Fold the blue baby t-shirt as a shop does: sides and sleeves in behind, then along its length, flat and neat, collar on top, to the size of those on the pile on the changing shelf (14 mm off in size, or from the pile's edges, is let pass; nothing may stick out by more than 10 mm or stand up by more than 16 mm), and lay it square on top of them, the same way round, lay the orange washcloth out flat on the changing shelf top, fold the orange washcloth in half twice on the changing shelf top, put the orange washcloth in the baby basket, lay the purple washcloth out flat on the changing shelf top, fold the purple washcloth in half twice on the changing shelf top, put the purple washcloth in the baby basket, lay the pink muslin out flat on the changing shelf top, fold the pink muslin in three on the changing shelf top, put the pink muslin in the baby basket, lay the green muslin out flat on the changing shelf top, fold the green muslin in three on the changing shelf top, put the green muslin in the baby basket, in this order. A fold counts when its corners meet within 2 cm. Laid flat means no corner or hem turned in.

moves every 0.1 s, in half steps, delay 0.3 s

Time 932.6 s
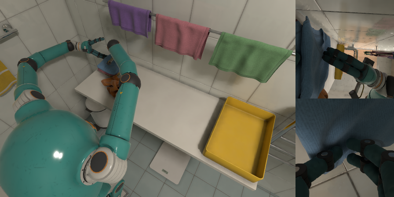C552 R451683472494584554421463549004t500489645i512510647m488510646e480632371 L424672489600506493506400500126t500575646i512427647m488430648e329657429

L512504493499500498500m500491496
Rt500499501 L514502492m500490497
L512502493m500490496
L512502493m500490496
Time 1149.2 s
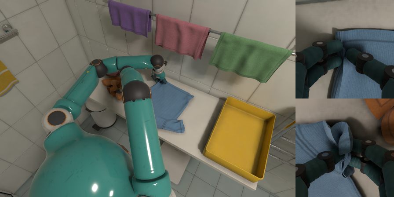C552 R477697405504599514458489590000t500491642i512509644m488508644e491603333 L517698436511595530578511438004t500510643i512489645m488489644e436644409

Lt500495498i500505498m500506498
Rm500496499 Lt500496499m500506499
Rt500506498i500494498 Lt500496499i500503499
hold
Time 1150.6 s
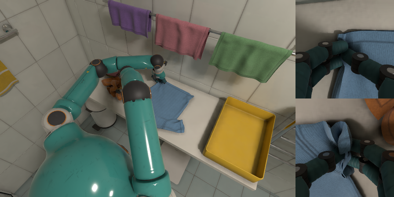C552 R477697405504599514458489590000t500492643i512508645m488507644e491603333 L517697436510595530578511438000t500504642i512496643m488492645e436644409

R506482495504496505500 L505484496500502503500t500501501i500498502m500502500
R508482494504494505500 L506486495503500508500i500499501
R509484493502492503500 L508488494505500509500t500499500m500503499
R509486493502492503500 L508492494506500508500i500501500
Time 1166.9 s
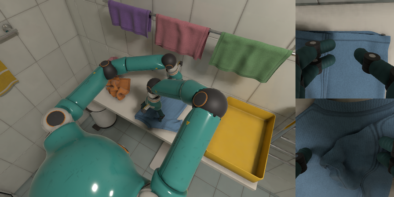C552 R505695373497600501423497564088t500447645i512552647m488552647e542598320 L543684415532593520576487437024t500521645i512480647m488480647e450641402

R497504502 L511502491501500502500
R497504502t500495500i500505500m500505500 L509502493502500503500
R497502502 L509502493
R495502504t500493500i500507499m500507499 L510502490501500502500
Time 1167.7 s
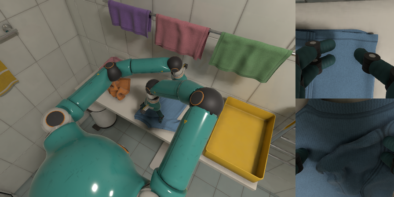C552 R504697374497600501423497564100t500441645i512558647m488558647e541599322 L548684411530593521576490436024t500521645i512480647m488480647e456640399

R497502502t500494499 L509502493
R497502502500500500500t500493499i500504500m500504500 L509502493501500502500
R497500502 L509502493501500504500
R500480503i500503500m500504500 L513504490502500506500
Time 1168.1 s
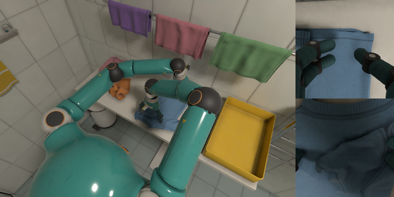C552 R503697374497600501423497564112t500433645i512563647m488563646e540599322 L550684409528593523577492436024t500521645i512480647m488480647e459640397

R502460503t500498500i500503500m500504500 L517508486504500505500
R505448503t500502501i500502500m500502500 L516510485504500505500
R505452503t500503501 L513510487504500505500
R501470502t500503501m500499500 L508506494
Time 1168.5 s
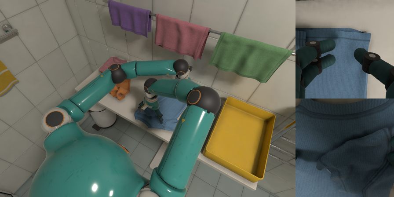C552 R503695375498600501423498564124t500427644i512567646m488568646e540598321 L552685407525594524577496436024t500521645i512480647m488480647e464639393

R500490500
hold
Rt500501500
R504500499500498500500t500504500i500495500m500495500
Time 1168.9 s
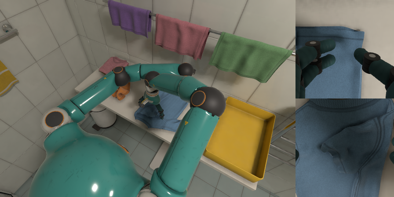C552 R504687375497600501423497564123t500429645i512569646m488569646e541595319 L555687404523594526577499436024t500521645i512480647m488480647e467639390

R527496489500486500500t500505500i500494500 L502500499498500501500
R551492477500472500500t500508500i500491500m500491500 L504502499
R564490472499466498500t500510500i500488500m500488500 L508502497500500503500
R565492469500466497500t500509500i500488500m500488500 L508504494501500504500
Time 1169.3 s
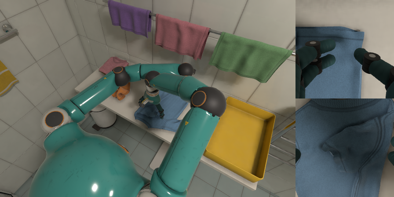C552 R506686374497600501420497560114t500433646i512565647m488565647e543595317 L555687405523594526577499436024t500521645i512480647m488480647e467639390

R562494471500466497500t500507500i500488500m500488500 L506504495500500503500
R560498473499466498500t500506500i500488500m500488500 L505504496500500503500
R560500475499466498500t500506500i500488500m500488500 L506506495498500504500
R561502474499466496500t500507500i500488500m500488500 L508508497
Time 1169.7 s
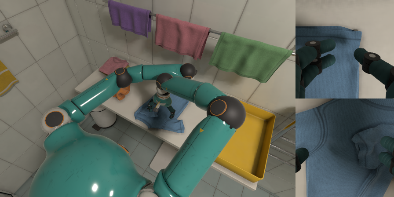C552 R519685368498600500408498539090t500444646i512551646m488551647e554596309 L556688404521595525577500436024t500521645i512480647m488480647e469639388

R566512470500464497500t500508500i500488500m500488500 L509514495501498507500
R568528469500466500500t500509500i500488500m500488500e540518458 L509520493503498510500
R562540471500466500500t500509500i500488500m500488500 L509524493504498512500
R545542479500468497500t500509500i500488500m500488500 L506524495503498510500
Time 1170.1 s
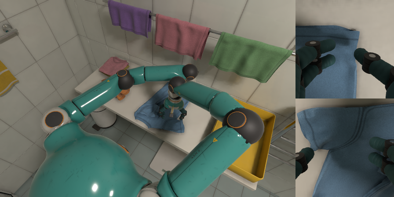C552 R532685362500600500401500513067t500452646i512536647m488537647e563599300 L557689403517595525577503437024t500521645i512480647m488480647e473640384

R523536490499480498500t500512500i500495500m500495500 L503518498502498506500
R508528497500492500500t500512500i500495500m500495500 L502516499
R500522500t500512500 L500514500
R500518500t500502500 L500514500
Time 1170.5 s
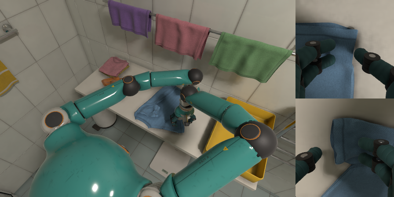C552 R542694357500600499400500492042t500464646i512523647m488524647e568604296 L559694401510596527578509438024t500521645i512480647m488480647e479642376

R500514500t500505499i500494499m500493499 L500510500
R500510500t500502500i500499500m500499500 L500508500
Rt500507498i500497499m500497499
Rt500511497i500494498m500494498
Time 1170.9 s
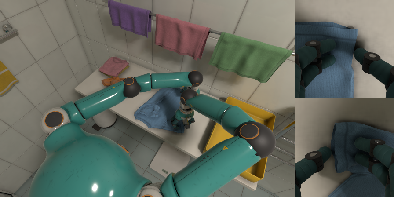C552 R542698357500600499400500491030t500473646i512520646m488520646e569606297 L559697401510596527578510438024t500521645i512480647m488480647e479643376

Rt500512496i500492498m500492498
Rt500508498
Rt500502500i500497500m500497500
Rt500499501i500500501m500500501
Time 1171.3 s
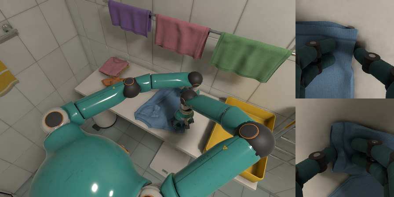C552 R542698357500600500400500491016t500482643i512516645m488515645e569606297 L559697401510596527578510438024t500521645i512480647m488480647e479643376

Rt500497502
Ri500502501m500502501 Lt500498499i500502499m500502499
Rt500497502i500504502m500504502 Lt500495499i500504499m500505499
Rt500496501i500506502m500506502 Lt500492497i500506498m500506498
Rt500496501i500507502m500507502 L501502502t500496499i500503499m500504499
R500504500t500499501i500505502m500505502 Lt500497500i500503500m500503500
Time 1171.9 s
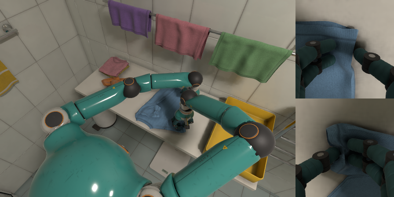C552 R542698357500600499400500491011t500484644i512512645m488512645e569606297 L559697401510596527578510438021t500519645i512482646m488481646e479643376

Ri500504502m500505502 Lt500498500m500502500
Rt500501500i500501501m500501501 Li500502500m500503500
Rt500506498i500496500m500496500 L500502500t500497499i500503499m500503499
Rt500511496i500493498m500493498 Lm500503499
Rt500512495i500492497m500492497
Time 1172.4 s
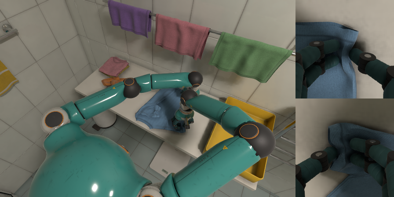C552 R543698357500600500400500491016t500482645i512515646m488515646e569606297 L559697402510596527578510438011t500513644i512486645m488486645e479643376

Rt500508497i500493498m500493498 Lt500498500i500502500m500502500
Lm500502500
Rt500503500 Lt500498500i500502500m500503500
Rt500504499i500496499m500496499 Lt500497500i500503500m500503500
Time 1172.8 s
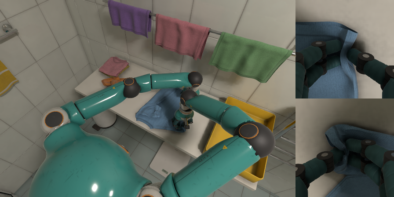C552 R542698357500600499400500491000t500492641i512508644m488508644e569606297 L559698402510596527578510438006t500511643i512488645m488488645e479643376

Rt500505499 Lt500497499m500503499
Rt500505498i500495499m500495499 Lt500497499i500503499m500504499
Lt500497499i500503499
Rt500505498 Lt500497499
Rt500506498i500494498m500495498 Lt500497499i500503500m500503500
Lt500497499
Lt500496499i500503499m500504499
Rm500494498 Lt500494498i500504498m500505498
Lt500493497i500506498m500506498
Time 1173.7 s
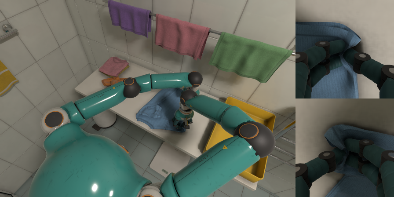C552 R542698357500600499400500491000t500493643i512507645m488506644e569606297 L559697402510596527578510438000t500507643i512493645m488492645e479643376

Lt500493497m500507498
hold
Rt500507497
Lt500492497i500506498
hold
R500496500 L500496503496500495500
R497486502500502497500i500493498 L498488504493502491500t500492496i500507497m500508497
R494478505 L495484507490502487500
R492478503502502496500 L492484506492502486500
R494480505502504496500m500494498 L491486505493502488500
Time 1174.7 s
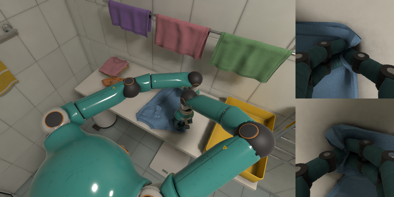C552 R542698357500600499400500491000t500493643i512507645m488506645e569606297 L559697401511596526578508438000t500506644i512493645m488493645e478643377

R491484507501504494500 L492488503494502489500
R489484509 L492490506495500491500
R489484509500502497500 L491490507495500491500
R487486510502504496500i500493497 L489492506495500491500
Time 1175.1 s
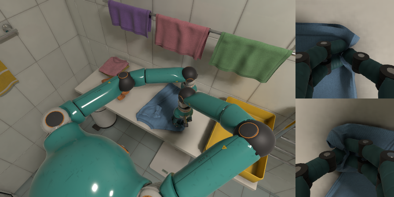C552 R541693358503600500400503494000t500493643i512506645m488505645e567603297 L558694403520596520577497436000t500506644i512493645m488493645e471643386

R486490511502504496500 L489494506497500492500
R491494507500502497500t500508497 L494496505
R497498502 L498498501499500498500
hold
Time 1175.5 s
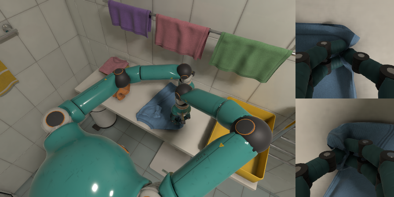C552 R538690360506600501400506496000t500493643i512506645m488505645e564600300 L555691404527595517576489436000t500506644i512493645m488493645e464643393

Rm500493497 L500500500
Ri500492497
R497500502 L498500501
R489494506500504497500 L495498504498500497500
